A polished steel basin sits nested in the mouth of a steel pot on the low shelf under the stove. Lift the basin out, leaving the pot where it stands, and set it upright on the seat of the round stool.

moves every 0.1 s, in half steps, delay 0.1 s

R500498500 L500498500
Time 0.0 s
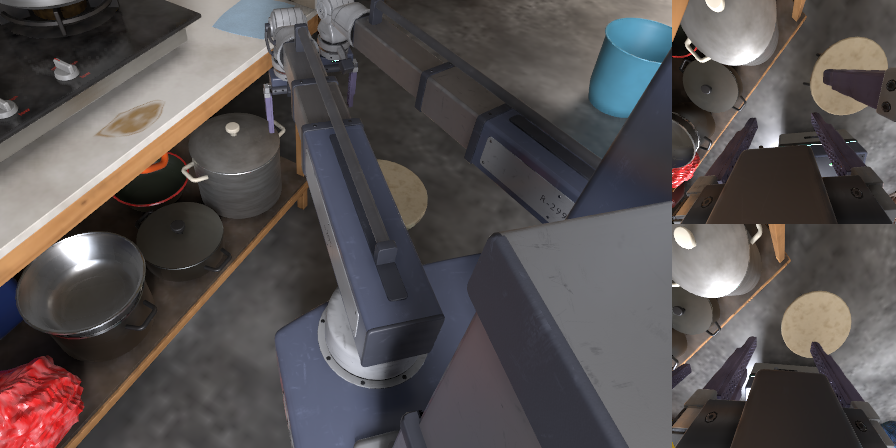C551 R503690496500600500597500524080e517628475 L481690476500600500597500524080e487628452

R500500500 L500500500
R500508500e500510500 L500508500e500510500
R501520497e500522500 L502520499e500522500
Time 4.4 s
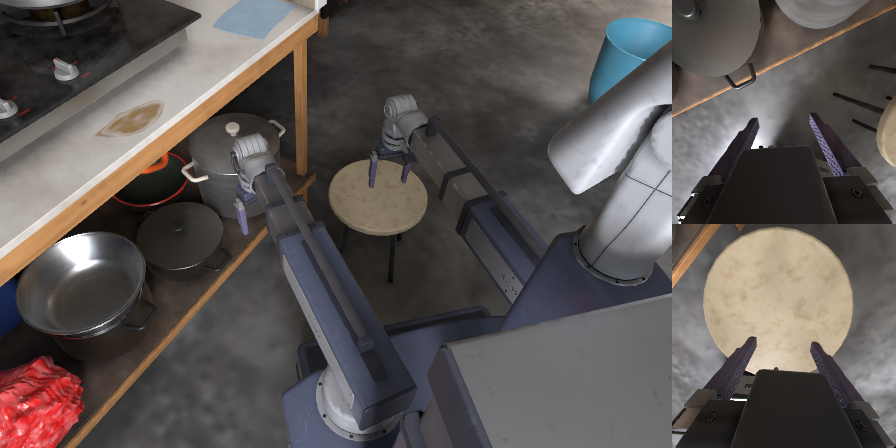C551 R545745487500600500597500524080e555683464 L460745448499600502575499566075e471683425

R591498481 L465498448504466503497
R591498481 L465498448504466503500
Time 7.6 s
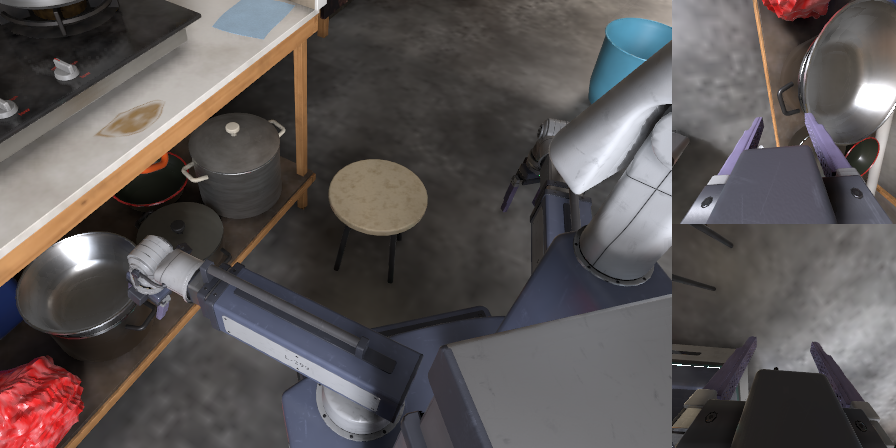C551 R629745469500600500597500524080e623682445 L407741388470594516420466550061e448682367

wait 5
L496498502501498502500
L489496505
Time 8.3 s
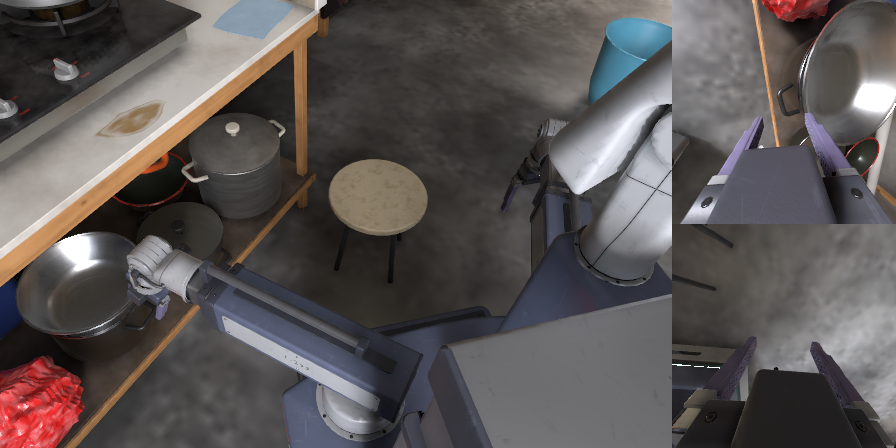C551 R629745469500600500597500524080e623682445 L407741388470594516421466550061e448682367

L478496509504496504500
L465494511504494504500
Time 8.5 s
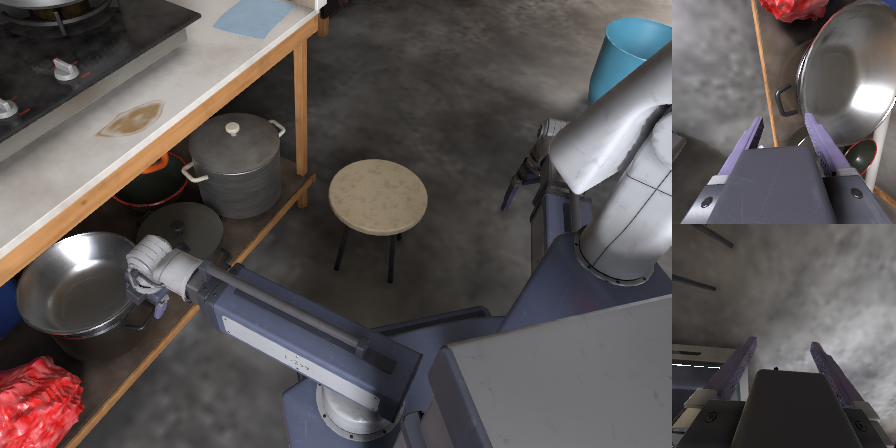C551 R629745469500600500597500524080e623682445 L406741389469594516420465549061e447682367

L462492513505494506500
L460492514505494506500
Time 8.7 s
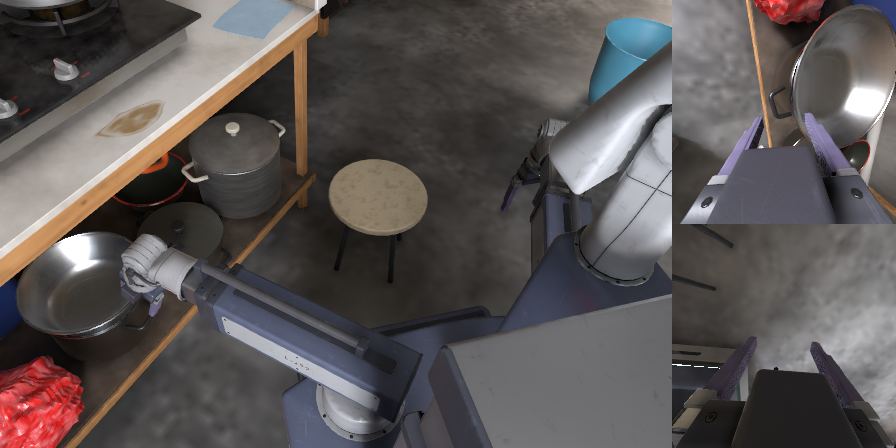C551 R629745469500600500597500524080e623682445 L403741390468593517420463547061e445682368

L460492514505492506500
L462492513505492506500
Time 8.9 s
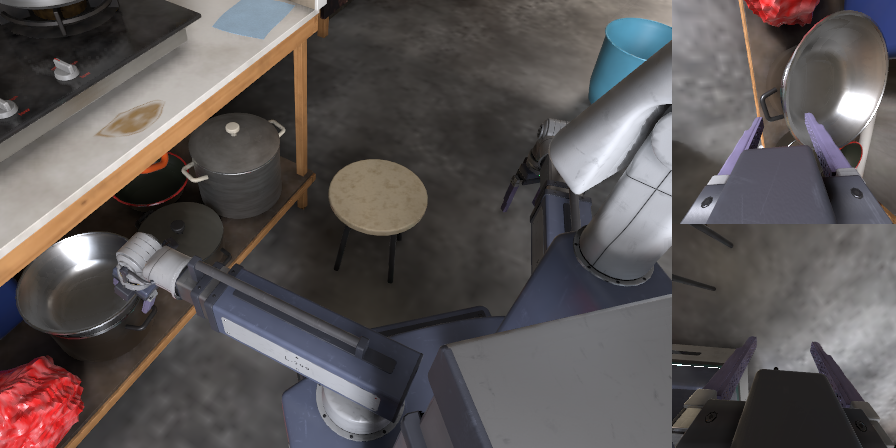C551 R629745469500600500597500524080e623682445 L399740391465592518420461545061e443682368

L471494510
L482494505502498504500
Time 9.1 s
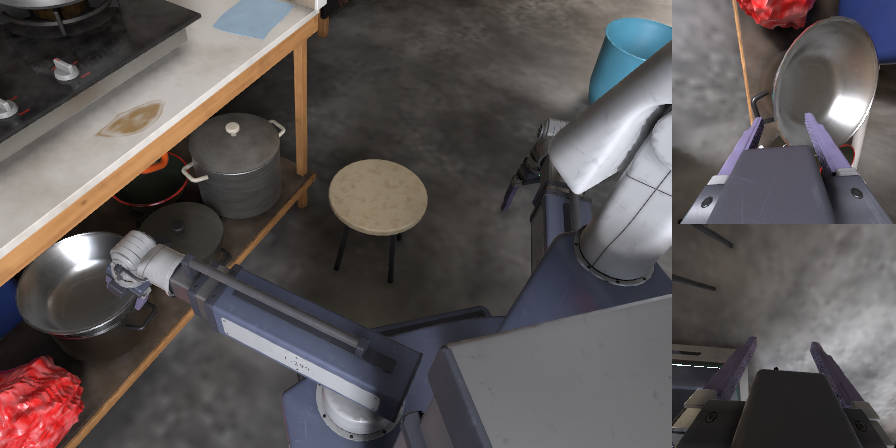C551 R629745469500600500597500524080e623682445 L394739393462591519419458542061e440682369

L490496503
hold
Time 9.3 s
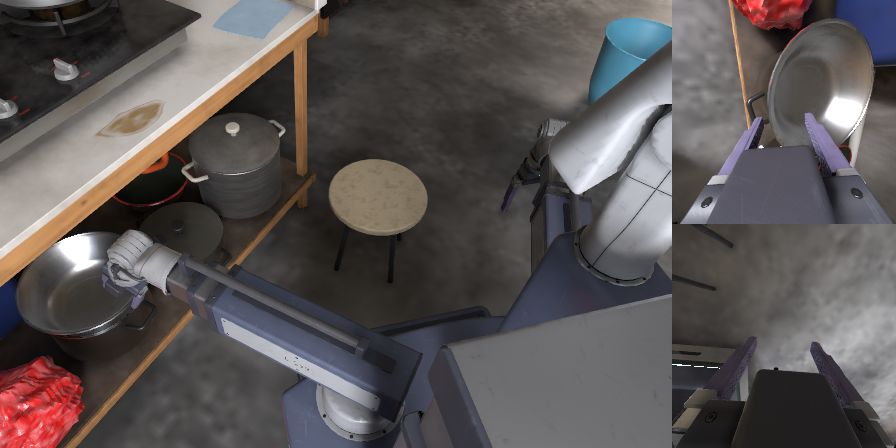C551 R629745469500600500597500524080e623682445 L392739393461590519420457541061e439682370

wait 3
R500500500
R500510500e500510500 L500508500e502510499
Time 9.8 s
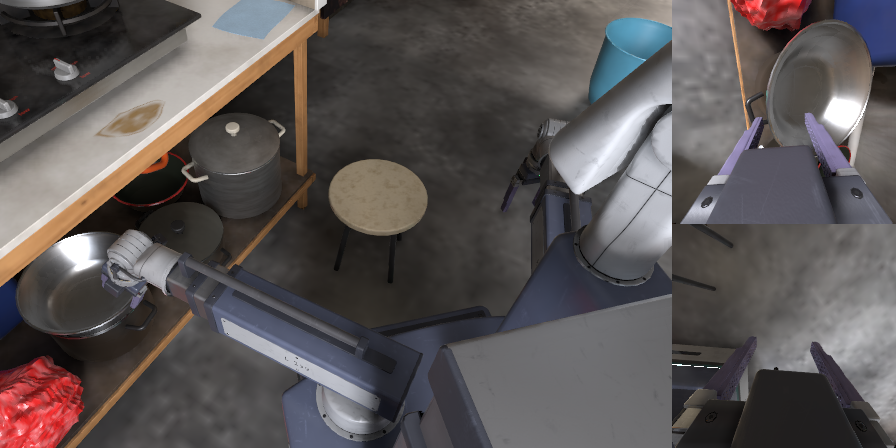C551 R629745469500600500597500524080e623682445 L392739393461590519420457541061e439682370

R500526500e500528500 L500524500e502528499
R500544500e500540500 L500544500e498540501
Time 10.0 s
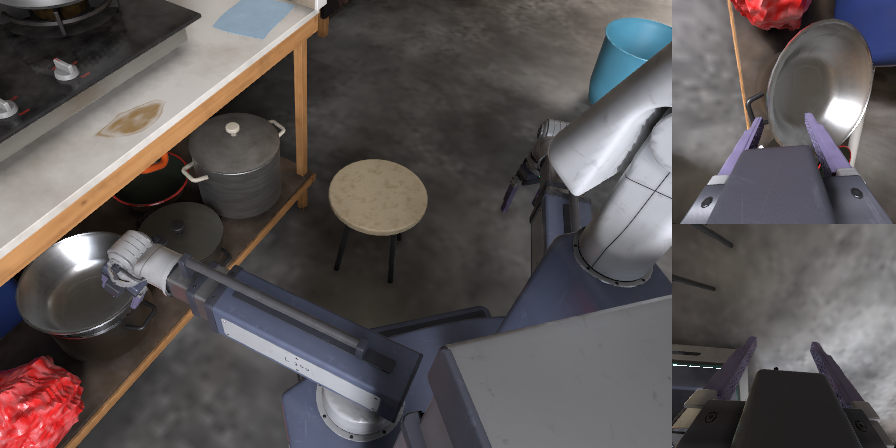C551 R629746469500600500597500524080e623683445 L392740393461590519420457541061e439683370

R500554500e500548500 L500554500e496548502
R500558500e500548500 L500556500e496548502
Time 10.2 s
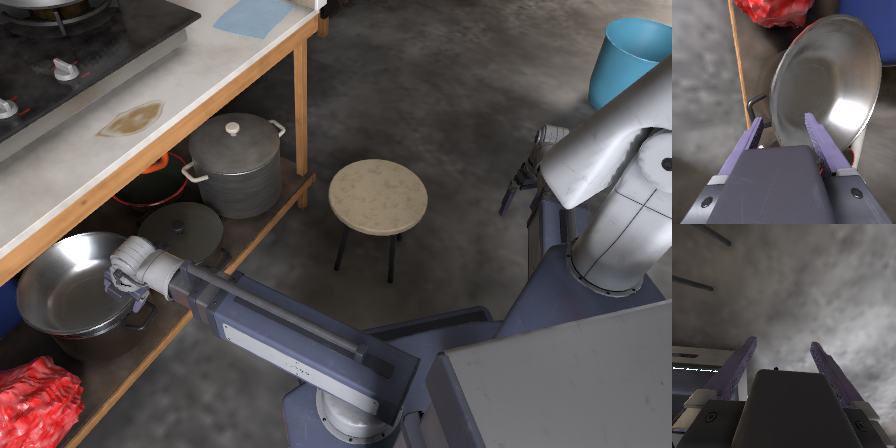C551 R629751469500600500597500524080e623687445 L392745393462590519420457541061e439687370

R500554500e500548500 L500550500e500548500
R500544500e500544500 L500540500e505544497
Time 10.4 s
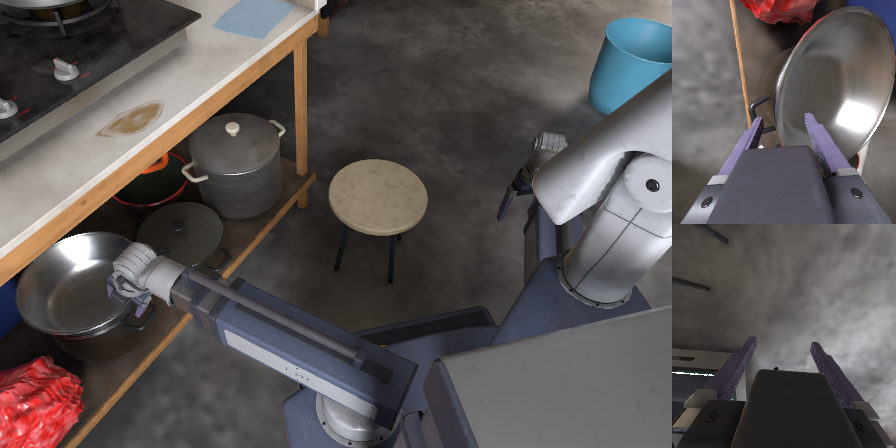C551 R629756469500600500597500524080e623692445 L392750393462591519419458541061e438692370

L500522500
hold
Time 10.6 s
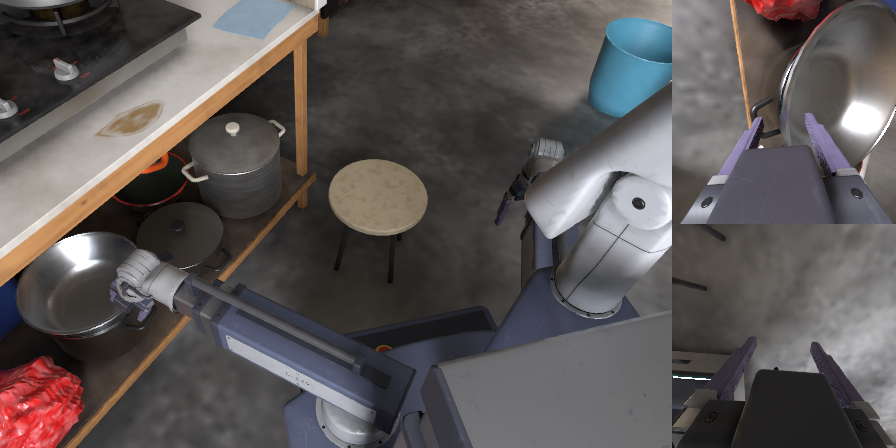C551 R629760469500600500597500524080e623697445 L392754393461590519420457541061e439697370

hold
hold
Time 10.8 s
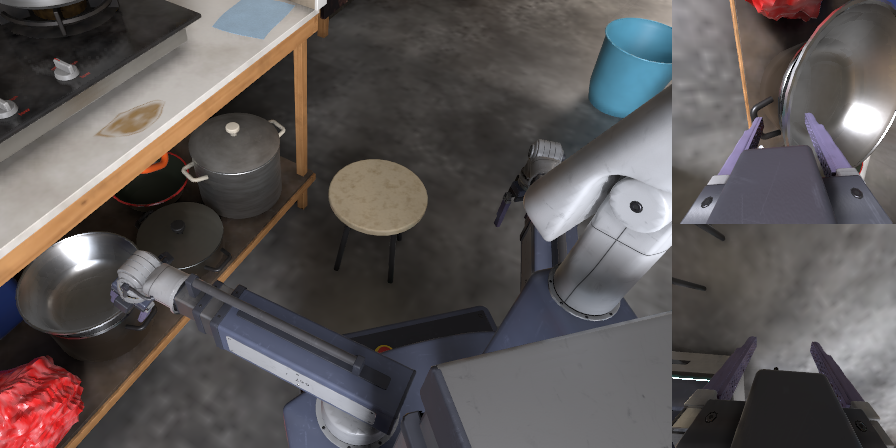C551 R629760469500600500597500524080e623698445 L392754393461590519420457541061e439698370

R500500500
hold
L501498502501500502487
L499498503
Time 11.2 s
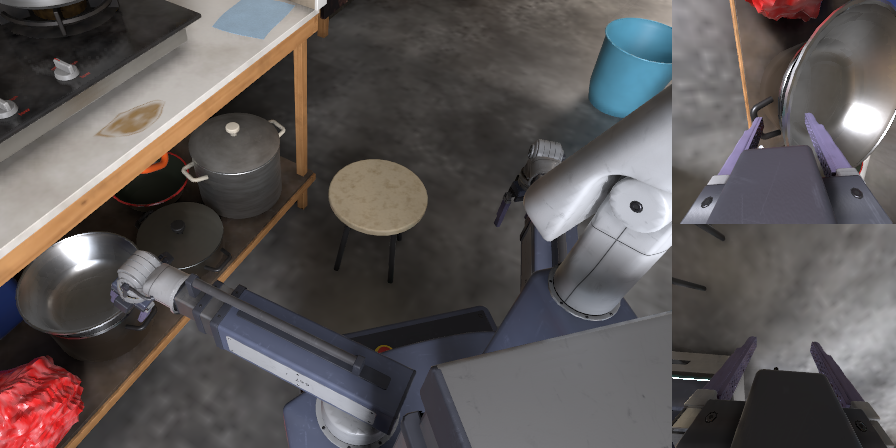C551 R629760469500600500597500524080e623698445 L392754393461590519420457541061e439698370

L496498502500500500460
L498500501500500500460
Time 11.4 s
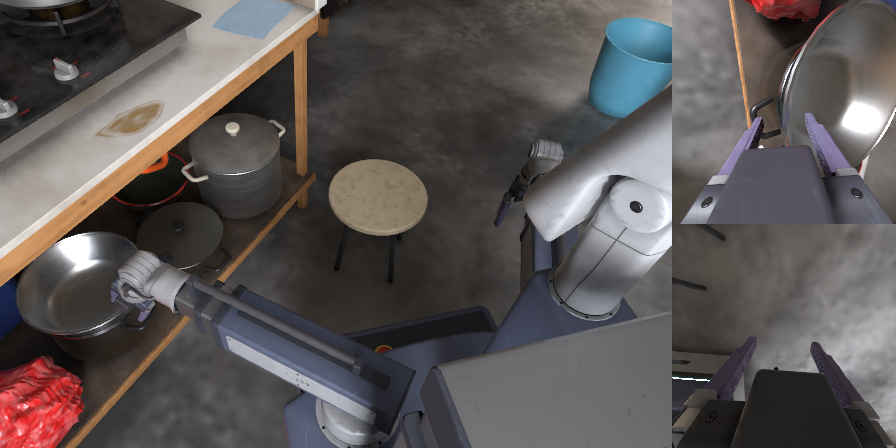C551 R629760469500600500597500524080e623698445 L392754394461590520420456541057e439698370

L500500500500500500460
L500498500500500500461
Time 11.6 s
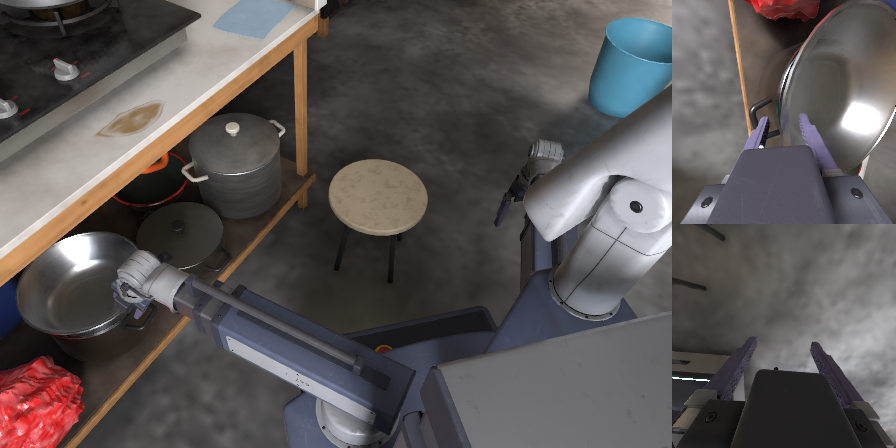C551 R629760469500600500597500524080e623698445 L392754394461590519420456541039e439698370

hold
hold
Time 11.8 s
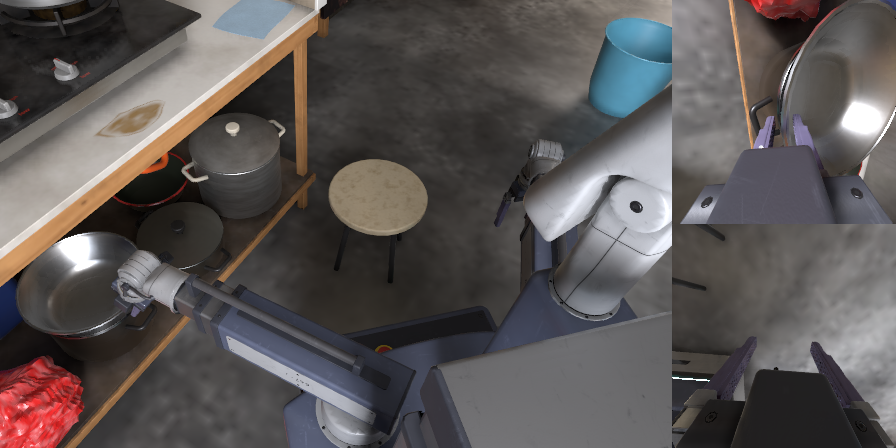C551 R629760469500600500597500524080e623698445 L392754394461590519420456541021e439698370

L502500499
hold
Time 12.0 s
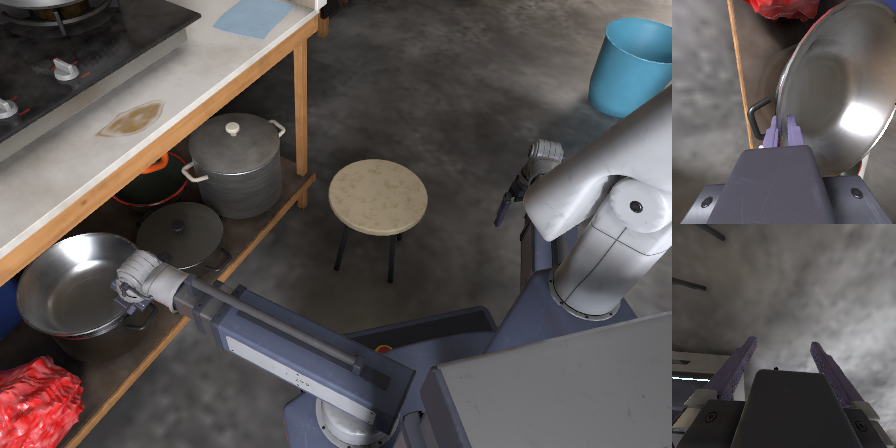C551 R629760469500600500597500524080e623698445 L392754394461590519420456541009e438698370

hold
hold
R500496500 L502496499
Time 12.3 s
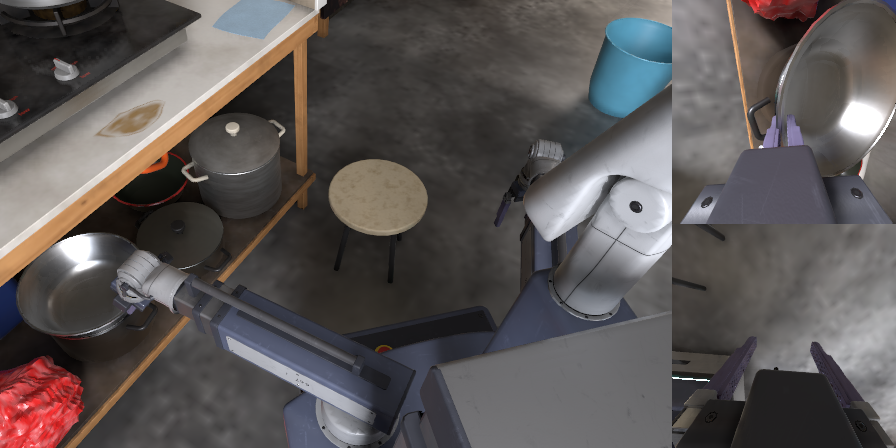C551 R629760469500600500597500524080e623698445 L392754394461590520420456542009e438698370

R500484500e500484500 L502484499e500484500
R500466500e500468500 L502466499e500468500
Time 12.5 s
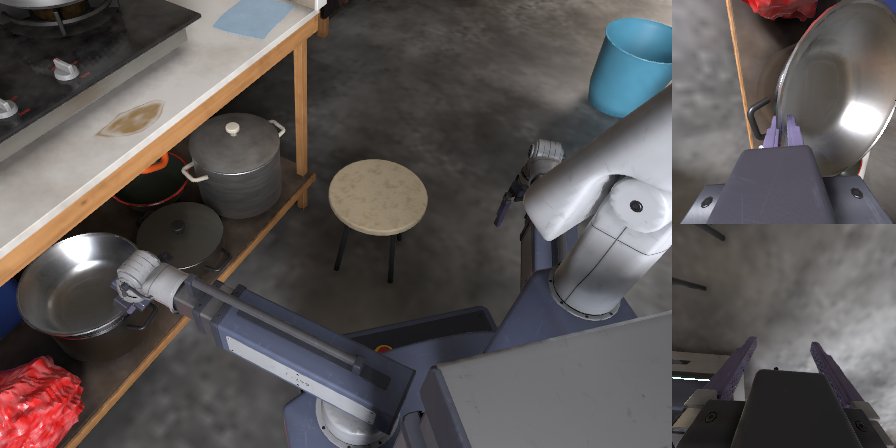C551 R629760469500600500597500524080e623698445 L392754394461590520420456542008e438698370

R500448500e500456500 L501448497e505456497
R500440500e500450500 L499438498e509450495
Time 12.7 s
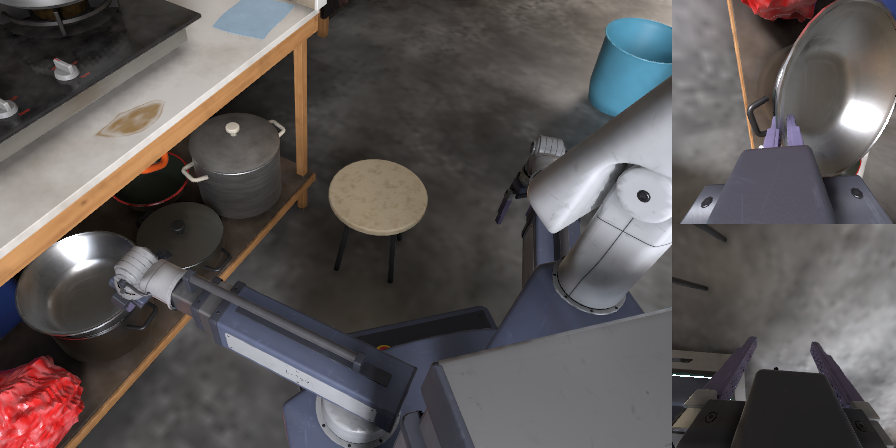C551 R629756469500600500597500524080e623695445 L392750394462590520420457542008e438695370

R500436500e500452500 L499434498e512452496
R500440500e500452500 L500438500500498500500e508452498
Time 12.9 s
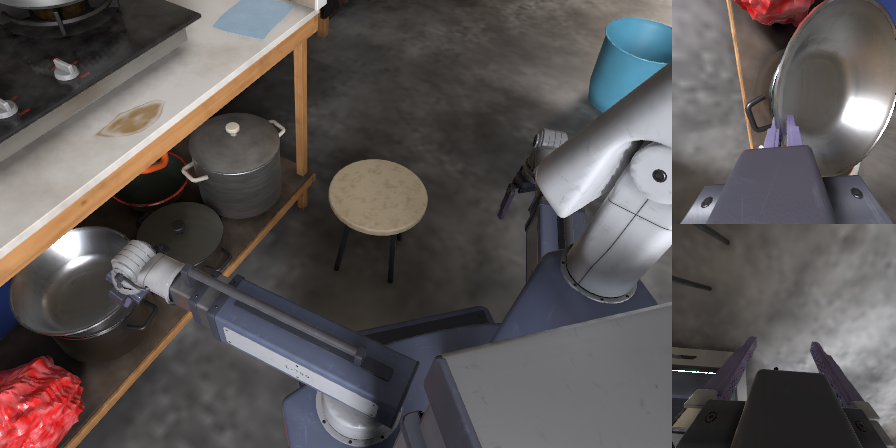C551 R629752469500600500597500524080e623690445 L392746394461590520420457541007e438690370

R500448500e500452500 L500446500e502452499
R500464500 L500464500500500500500
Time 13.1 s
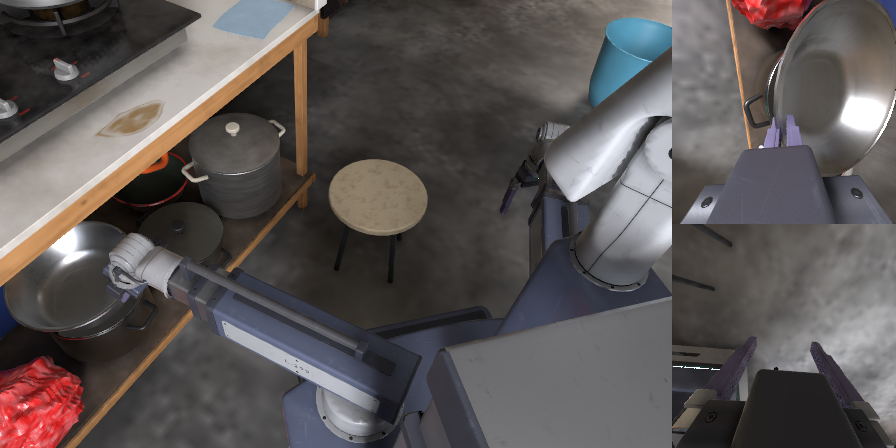C551 R629746469500600500597500524080e623685445 L392740394461590520420456540007e439685370

hold
hold
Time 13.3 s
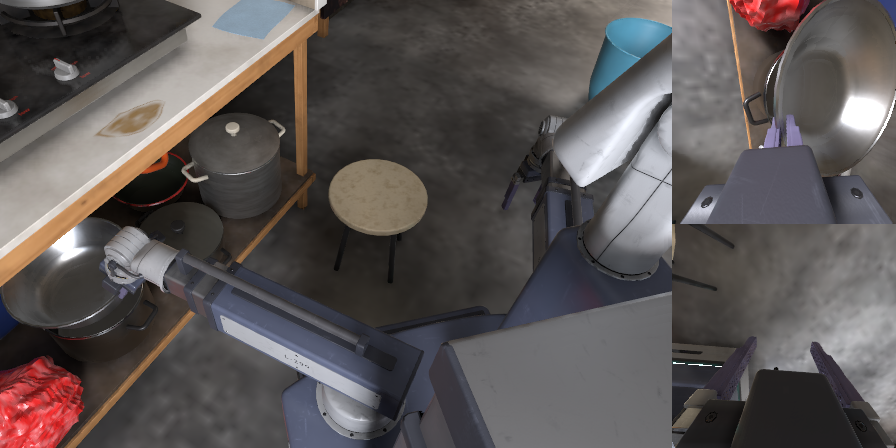C551 R629743469500600500597500524080e623680445 L392737393462590519419457541007e438680370

hold
L502496499
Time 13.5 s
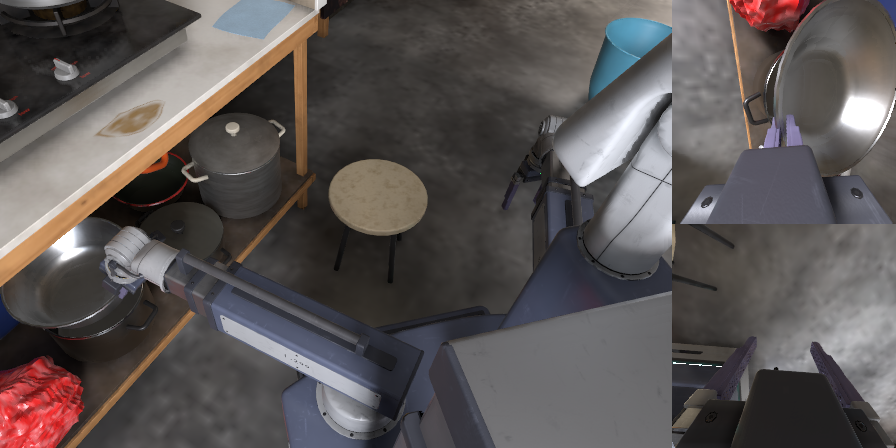C551 R629743469500600500597500524080e623680445 L392737394461590519419457541007e438680370

L504496498500502504500
L507496496500506504500
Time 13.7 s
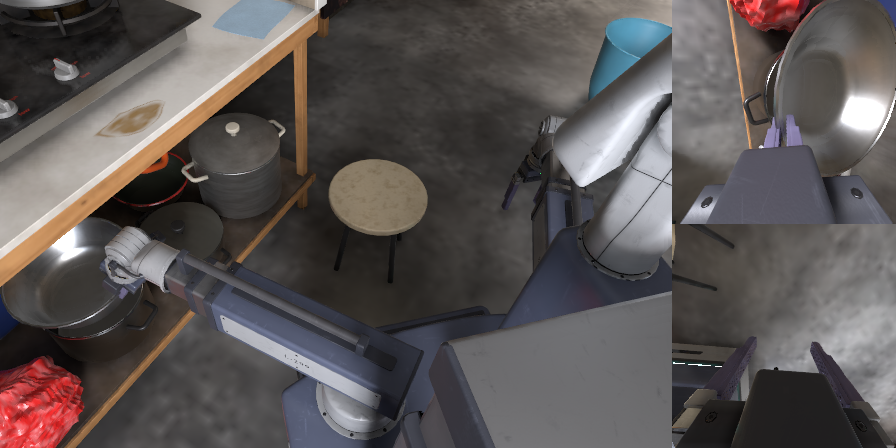C551 R629743469500600500597500524080e623680445 L392737393461590519419457541007e438680370

L510496497497508504500
L513496495497510504500
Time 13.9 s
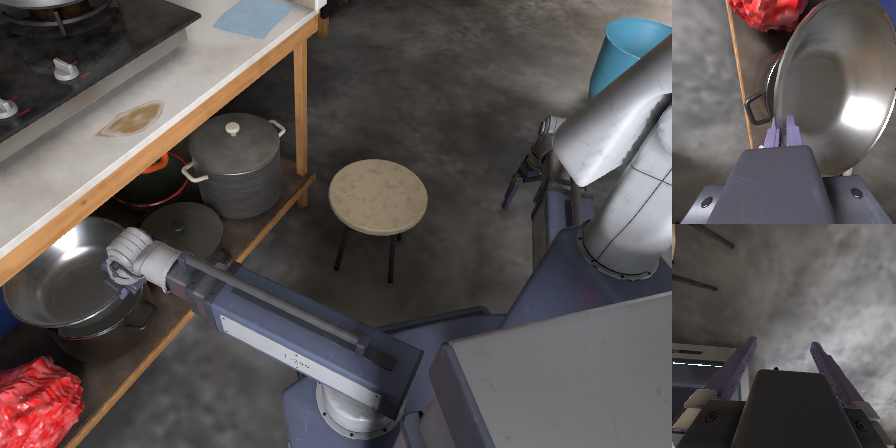C551 R629743469500600500597500524080e623680445 L393737393461590520421457543007e439680370

L516496496496512504500
L518496495498514505500
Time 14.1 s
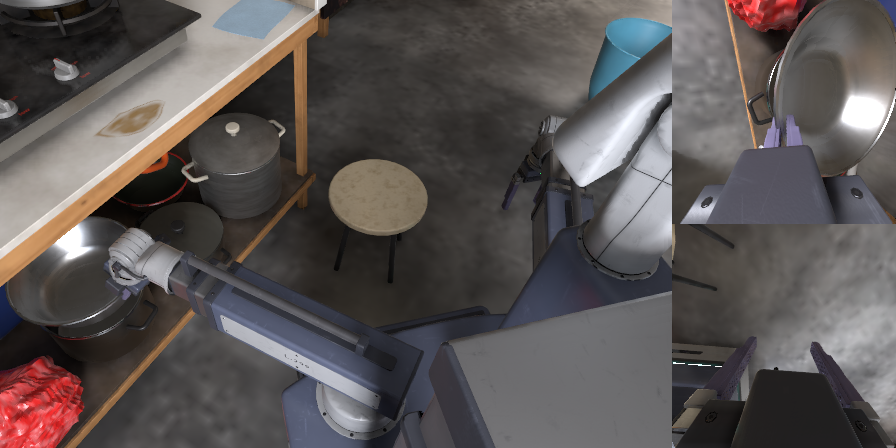C551 R629743469500600500597500524080e623680445 L394737393461590520423457547007e440680369

L520496499498516505500
L522496500498520505500
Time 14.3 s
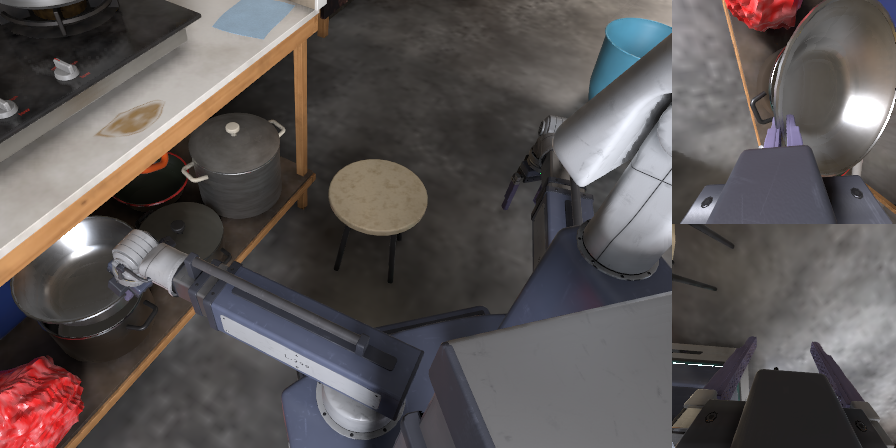C551 R629743469500600500597500524080e623680445 L396737392462590521426457551007e442680368

L524496503497522504500
L528496506497526504500
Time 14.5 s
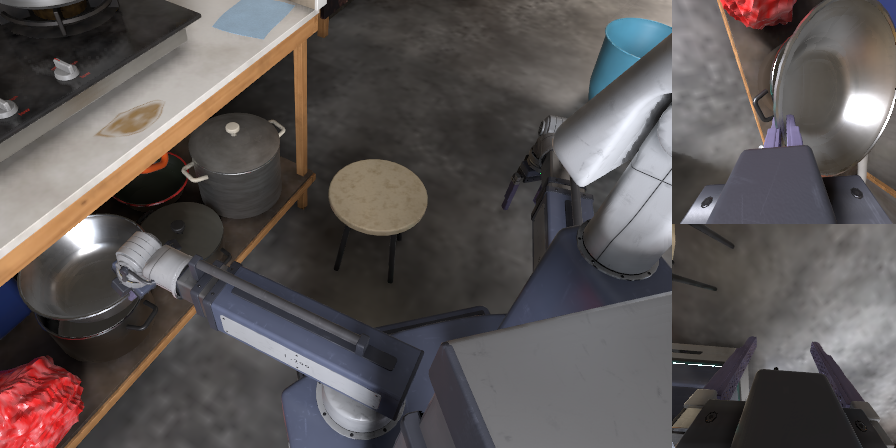C551 R629743469500600500597500524080e623680445 L398737392462590522430457557007e444680367

L530496510499528503500
L531496513499530503500
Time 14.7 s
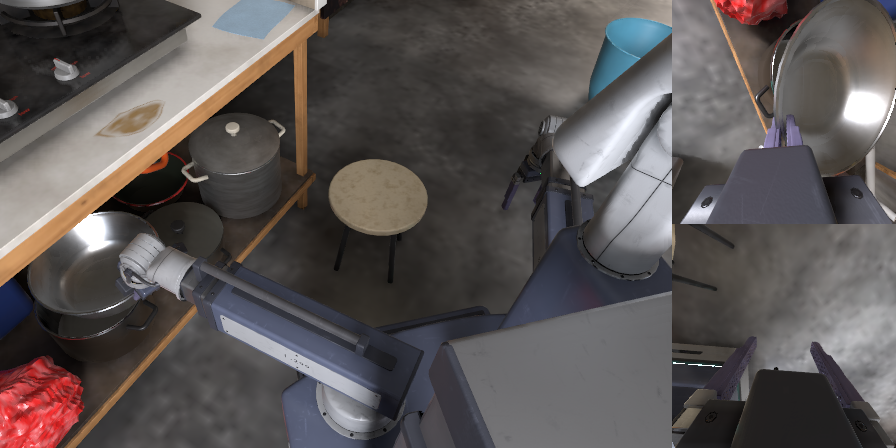C551 R629743469500600500597500524080e623680445 L401737393464590525436457564007e446680367

L531496518501532502500
L532496520501534502500
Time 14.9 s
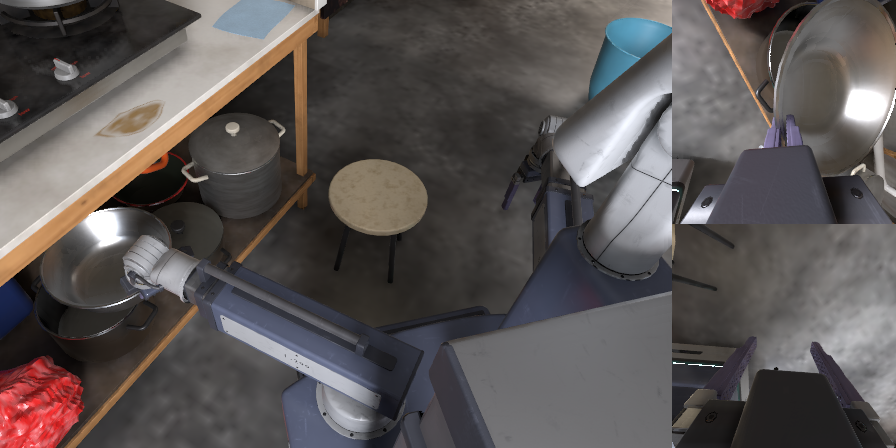C551 R629743469500600500597500524080e623680445 L404737394466590527442457569007e447680366

L530496520501536502500
L530496520501538502500
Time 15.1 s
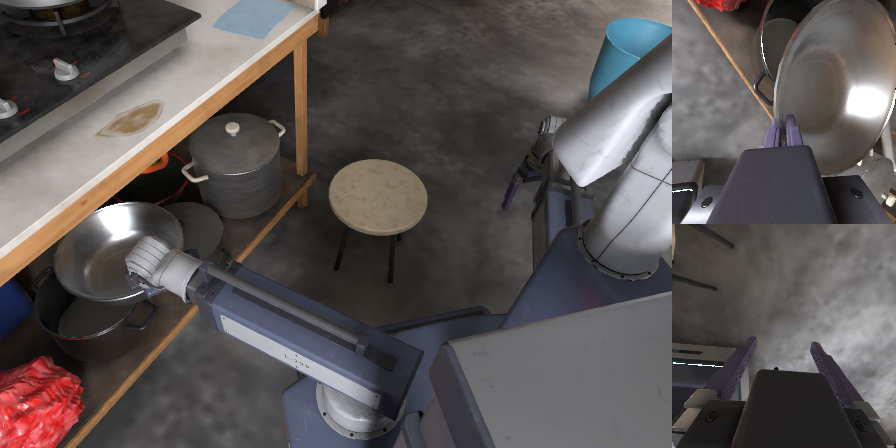C551 R629743469500600500597500524080e623680445 L408737397471590532453457577007e448680365

L530496520503538501500
L532496520503538501500
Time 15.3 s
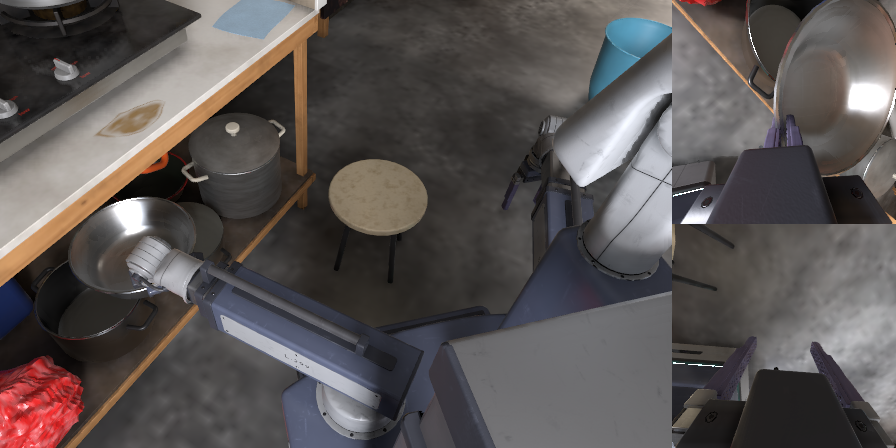C551 R629743469500600500597500524080e623680445 L411737399475590536464457583007e449680365

L531496518501536502500
L533496517501536502500
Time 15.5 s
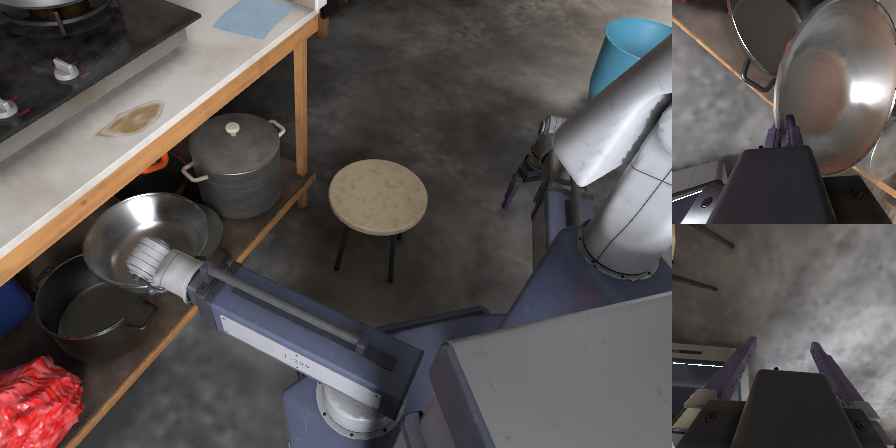C551 R629743469500600500597500524080e623680445 L414737401481590539475457587007e449680365

L535496516503538501500
L539496516502538499500
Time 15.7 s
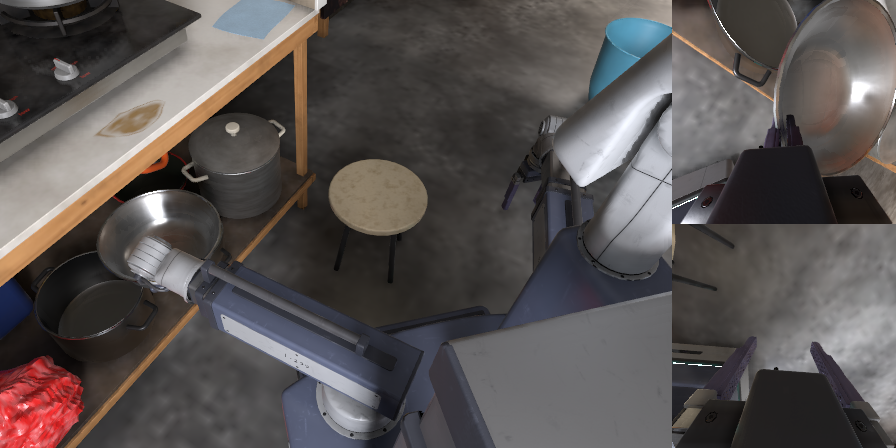C551 R629743469500600500597500524080e623680445 L417737402485590541487458590007e449680365

L541496520502538499500
L546496524501538502500
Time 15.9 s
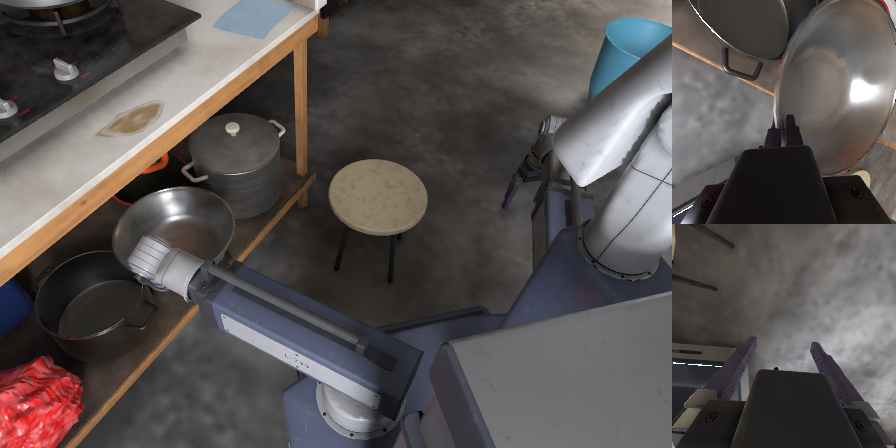C551 R629743469500600500597500524080e623680445 L422737404492590542499458591007e449680366

L549496527501536502500
L553496529503536501500
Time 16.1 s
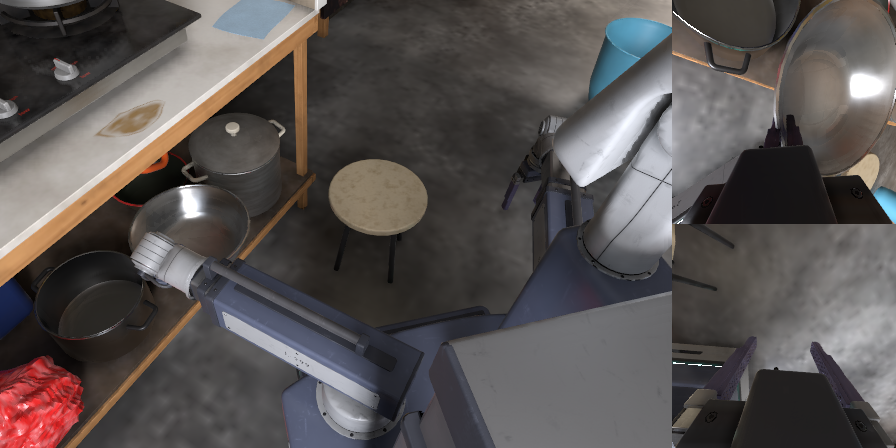C551 R629743469500600500597500524080e623680445 L426737406497590543512458590007e449680367

L556496530502538499500
L556494532502538499500
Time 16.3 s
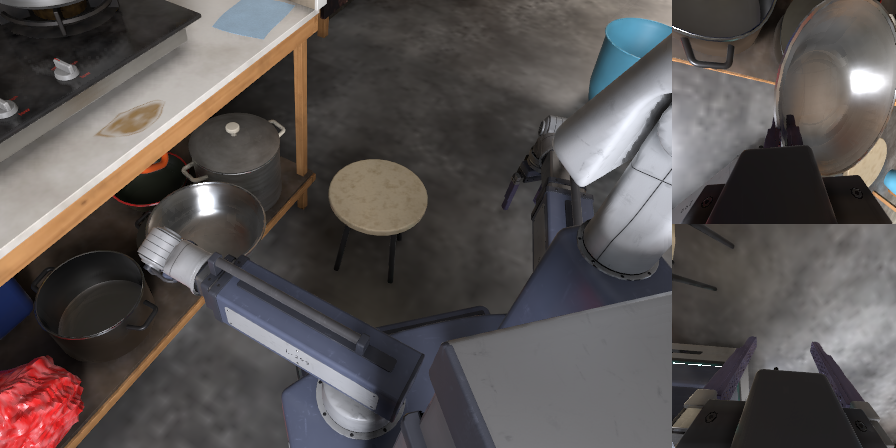C551 R629743469500600500597500524080e623680445 L431737409502590543523458588007e451680369

L558496531502538499500
L563494531502538499500
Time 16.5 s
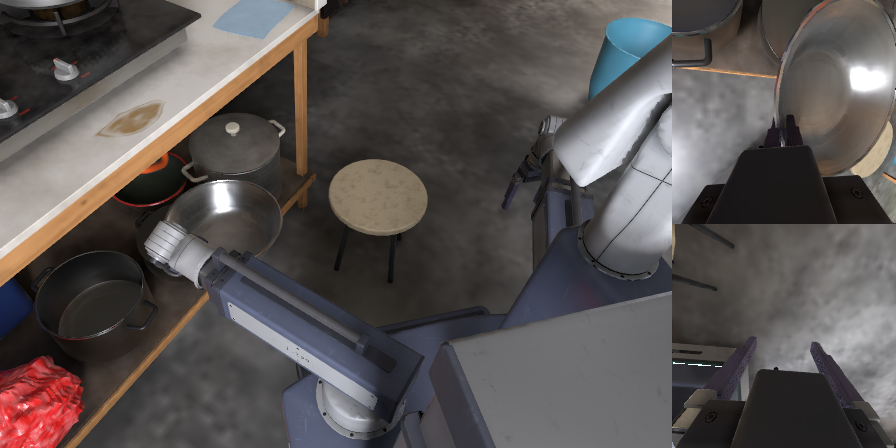C551 R629743469500600500597500524080e623680445 L437737413508591542535458584007e453680372

L565494532502538499500
L569494530502538499500
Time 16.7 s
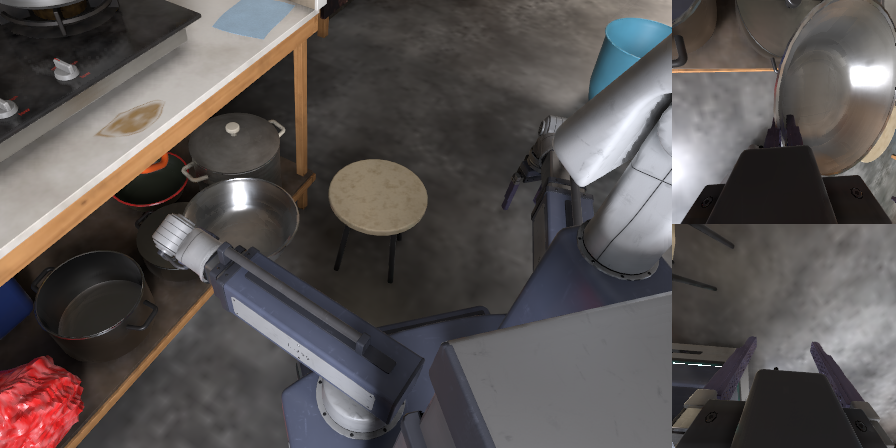C551 R629743469500600500597500524080e623680445 L444737416514591540546458579007e455680375

L568494528502536499500
L570494527502536499500
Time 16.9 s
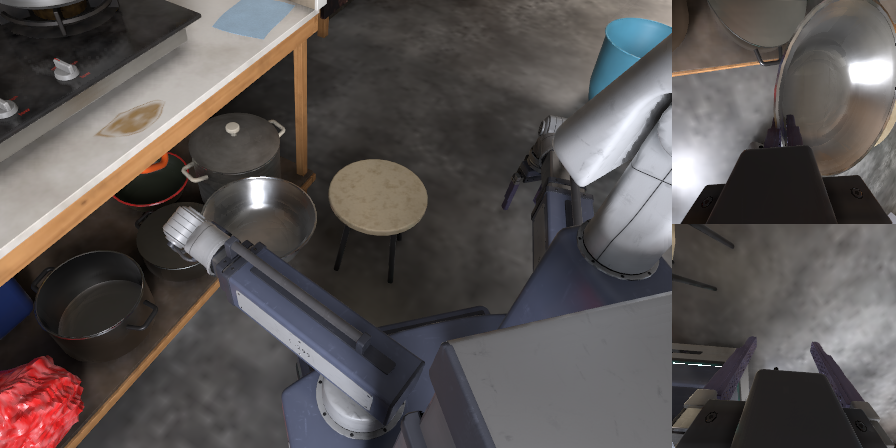C551 R629743469500600500597500524080e623680445 L449737418518591538554459573007e457680378

L571494529502534499500
L571494529502532499500
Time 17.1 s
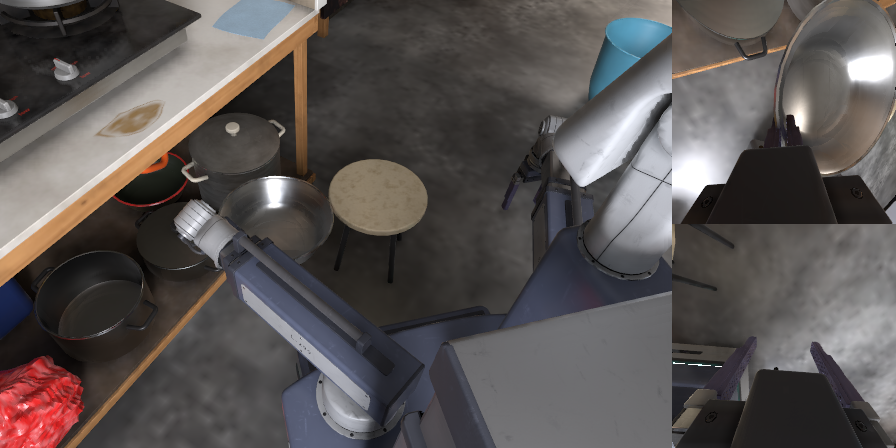C551 R629743469500600500597500524080e623680445 L458737421523591535565459564007e460680381

L570494527501530497500
L568494528501528497500
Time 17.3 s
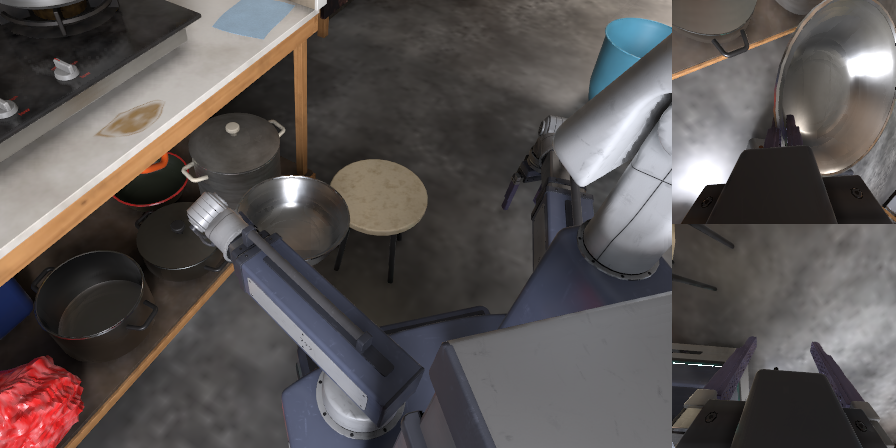C551 R629743469500600500597500524080e623680445 L465737424527591532571459557007e464680385

L568494528502524499500
L566494529502520499500
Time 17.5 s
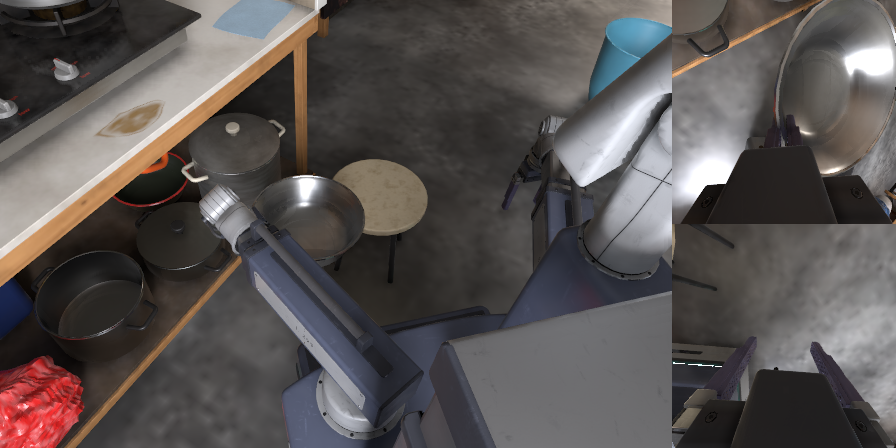C551 R629743469500600500597500524080e623680445 L472737427530591529577459549007e467680389

L565494532502518499500
L558494540502516499500
